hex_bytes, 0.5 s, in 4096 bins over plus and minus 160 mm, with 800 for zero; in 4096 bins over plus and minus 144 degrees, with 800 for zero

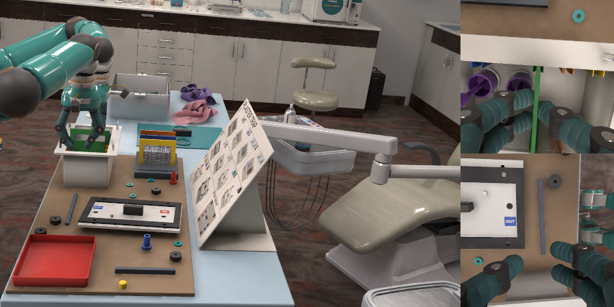R -322 522 1301, -4 100 1, -99 -4 -11, 24, tips 0 -21 145, 12 20 147, -12 20 146. L -322 566 1516, -2 100 5, 12 5 -99, 0, tips 0 7 145, 12 -9 146, -12 -9 146. Base. Camera 720, 4 37 93, 99 -10 0

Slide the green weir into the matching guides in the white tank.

800800800800800800CF680080080080080080080080080081381B99F800800800FFF8008008008008157FB80080C7F0800800800
